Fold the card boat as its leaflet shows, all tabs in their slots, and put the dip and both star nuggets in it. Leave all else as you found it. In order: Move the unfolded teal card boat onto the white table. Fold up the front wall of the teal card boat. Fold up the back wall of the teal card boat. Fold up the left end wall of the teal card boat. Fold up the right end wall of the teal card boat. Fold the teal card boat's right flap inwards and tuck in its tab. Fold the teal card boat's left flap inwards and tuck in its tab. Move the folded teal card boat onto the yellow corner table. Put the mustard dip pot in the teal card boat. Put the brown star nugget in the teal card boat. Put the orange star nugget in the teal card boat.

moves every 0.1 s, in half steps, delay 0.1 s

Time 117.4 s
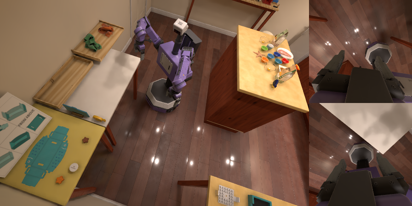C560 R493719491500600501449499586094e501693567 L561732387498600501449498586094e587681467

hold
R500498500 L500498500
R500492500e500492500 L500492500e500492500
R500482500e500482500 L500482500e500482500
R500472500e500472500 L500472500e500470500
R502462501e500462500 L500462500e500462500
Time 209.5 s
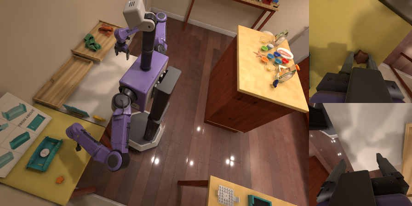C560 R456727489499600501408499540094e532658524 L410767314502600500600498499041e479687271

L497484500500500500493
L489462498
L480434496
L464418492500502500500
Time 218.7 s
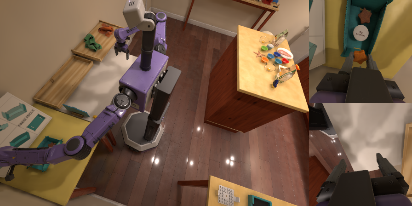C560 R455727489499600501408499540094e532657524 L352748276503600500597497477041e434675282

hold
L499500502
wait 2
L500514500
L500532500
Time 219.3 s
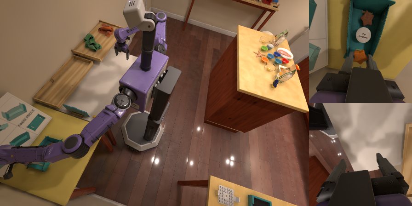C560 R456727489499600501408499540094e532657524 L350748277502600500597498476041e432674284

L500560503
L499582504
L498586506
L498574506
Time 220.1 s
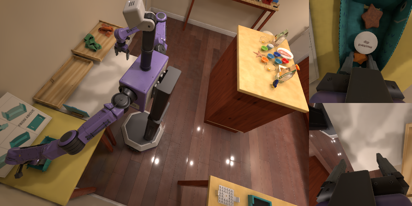C560 R456727489499600501408499540094e532657524 L350766278502600500597498476041e426676289

hold
hold
L500502500500502500515
L500502500500502500511
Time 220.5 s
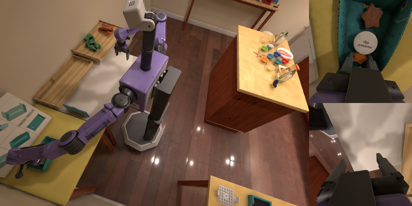C560 R456727489499600501408499540094e532657524 L350766278502600500597498476043e426676289

L500500500
hold
L500490500
L500478500
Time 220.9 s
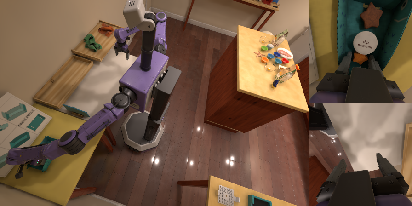C560 R456727489499600501408499540094e532657524 L350767278502600500597498475052e426676289

L500452500
L500422500
L507396498
L522382496
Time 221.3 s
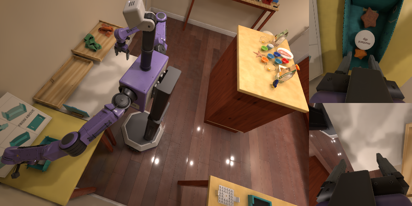C560 R456727489499600501408499540094e532657524 L350758278502600500597498475052e428675287

L545380491
L570388487
L587398480
L595410477
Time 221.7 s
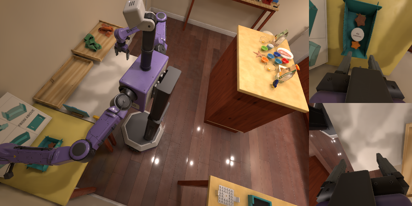C560 R456727489499600501408499540094e532657524 L358739277501600500597499475052e439677279

L584426478500500497540
L563446483500500497540
L539468489500500497538
L521484494
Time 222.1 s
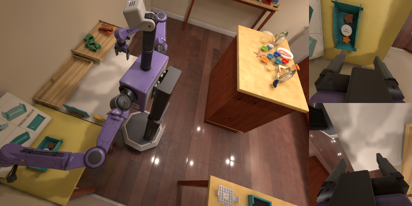C560 R456727489499600501408499540094e532657524 L370727274501600500597499475094e453684274

hold
hold
L500500500
hold
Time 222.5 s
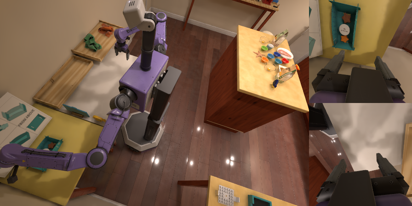C560 R456727489499600501408499540094e532657524 L372725273502600500597498475094e454685273

hold
hold
hold
hold
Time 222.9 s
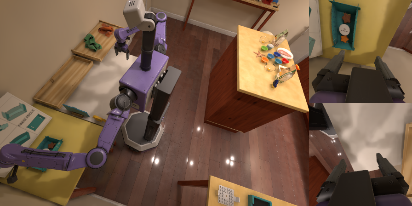C560 R456727489499600501408499540094e532657524 L372726273502600500597498475094e454684273

hold
hold
hold
hold
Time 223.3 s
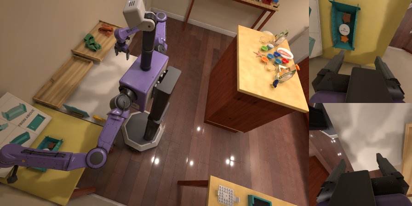C560 R456727489499600501408499540094e532657524 L372726273502600500597498475094e454684273

done
